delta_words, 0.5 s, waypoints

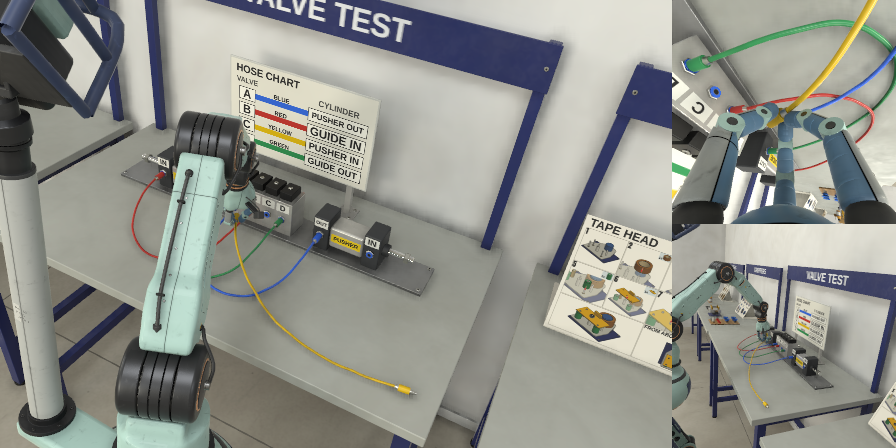R -166 914 1201, -6 95 30, -96 2 -27, 7, tips 0 -16 149, 3 7 144, -9 7 147. Base. Camera 1032, 6 60 80, 99 -11 0

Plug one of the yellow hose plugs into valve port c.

R right 33 down 32 away 31 cw 22 close 7t500525487i491480489m507494496 B500500500
